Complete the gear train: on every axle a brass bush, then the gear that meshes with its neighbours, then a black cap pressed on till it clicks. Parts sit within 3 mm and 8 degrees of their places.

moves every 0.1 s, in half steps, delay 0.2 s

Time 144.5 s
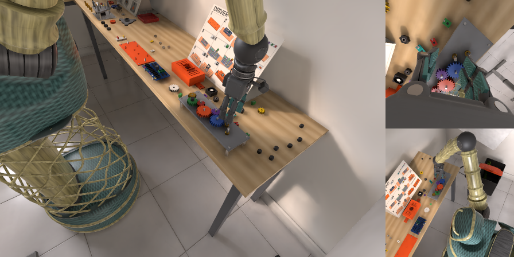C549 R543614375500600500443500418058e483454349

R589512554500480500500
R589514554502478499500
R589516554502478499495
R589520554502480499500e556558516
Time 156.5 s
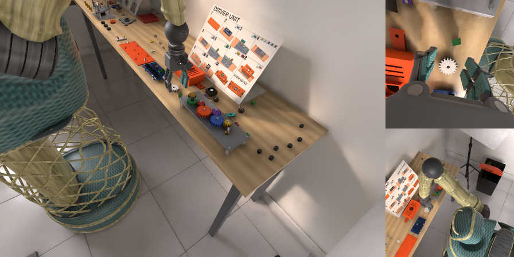C549 R490631430500600500413500451065e466457413

hold
hold
hold
hold
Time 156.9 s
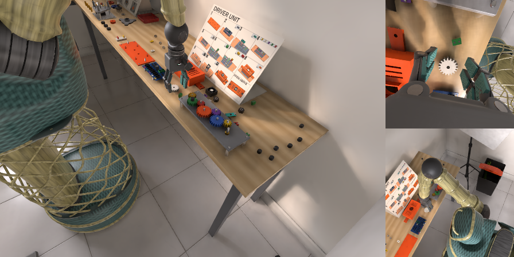C549 R490632431500600500413500451065e467457413

hold
R497508500
R497516500
R497518500
R498516501
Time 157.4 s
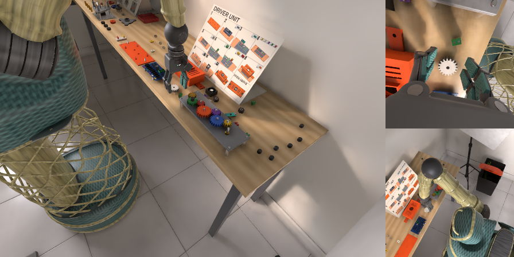C549 R489633430500600500413500451065e467458414

hold
R500502500
R500500500500500500460
R499500498500500500460
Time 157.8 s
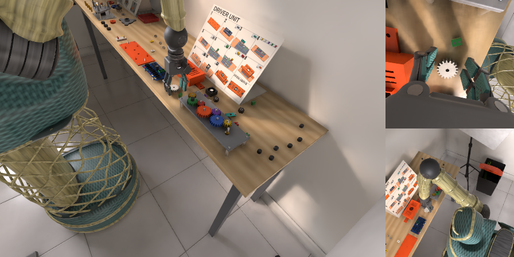C549 R489635431500600500413500451065e470460416

R500498500500500500460
R500498500500500500490
R500500500500500500490
R500500500500500500490
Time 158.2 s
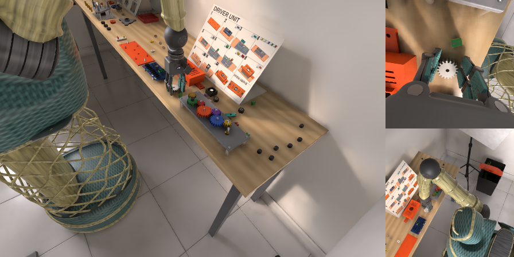C549 R489635430500600500413500451047e470460416

hold
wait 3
R500478500
R502454496
R510428483
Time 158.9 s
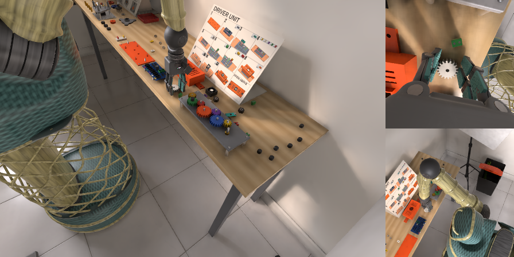C549 R489635430500600500413500451047e470460415

R523416466
R539424445
R550444426
R561464417
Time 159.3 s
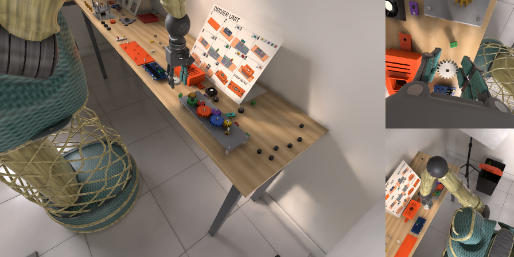C549 R492622427500600500413501451047e461450405

R564478412e525490425
R565486409e530498429
R564490407e528502436
R565492409e524504438
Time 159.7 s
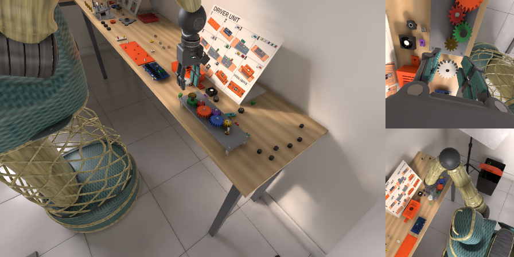C549 R504612410500600501413500451047e463445386

R565492409e524506438
R565492409e521506438
R565492406e521508438
R565492406e520510439
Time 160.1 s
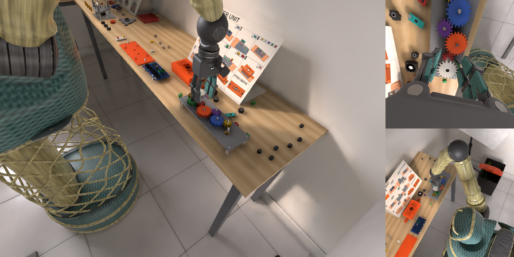C549 R518610390500600501413500451047e469445370

R565492409e521512440
R563498410e523516444
R558506416e527520448
R539518442e529522469
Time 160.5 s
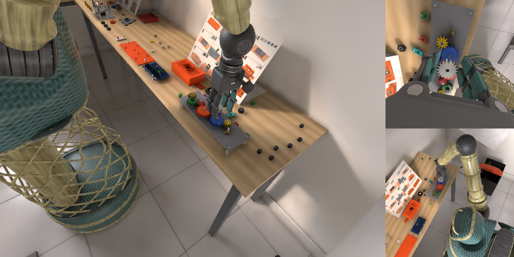C549 R532609371500600501413500451047e473447354

R521528470e529520492
R509524489e522516504
R502512499e512508503
R500504500e504502502
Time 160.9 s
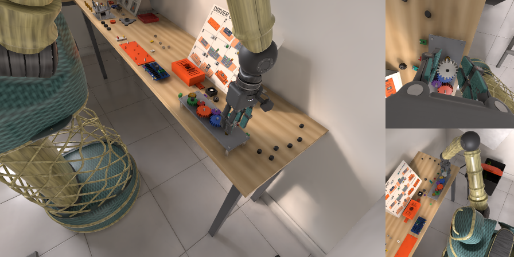C549 R541612358500600501413500451047e479452346

Re503502500
hold
R498500501
hold
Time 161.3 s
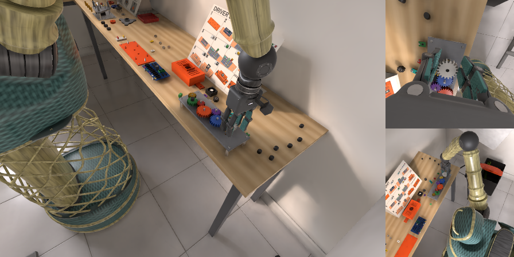C549 R541614357500600500413500451047e481453347

hold
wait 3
R498502501500502500500
R500506503500504500500
R500508503
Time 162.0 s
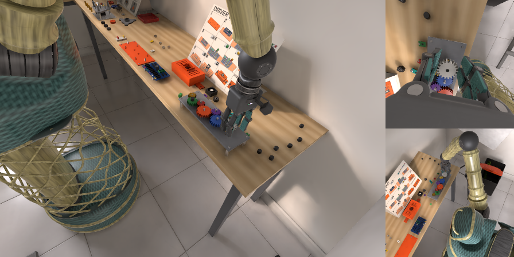C549 R541614357500600500413500451047e481453347

R501508502
hold
hold
hold
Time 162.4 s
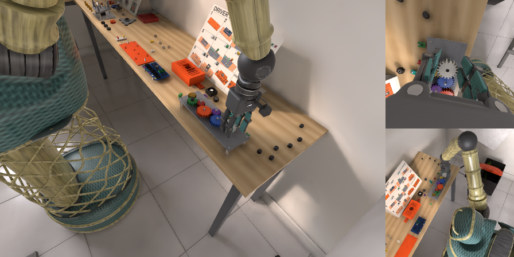C549 R541616358500600500412500452047e482454348

R498502501
R498508501
R500514500
R500516500
R500516500
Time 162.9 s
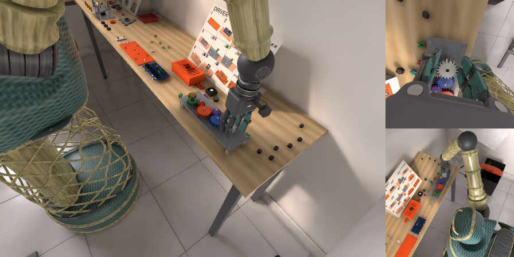C549 R541617358500600500412500452047e483454348

R498514501
R498512501
R500512500
hold
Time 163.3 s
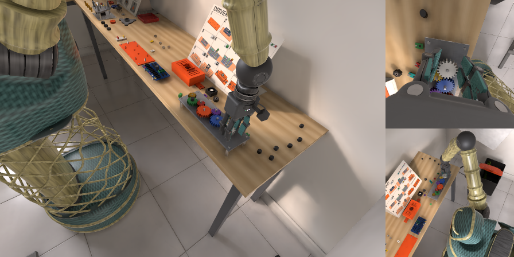C549 R541620358500600500412500452047e486456348

hold
hold
R498500501500500500510
R498500501500500500509
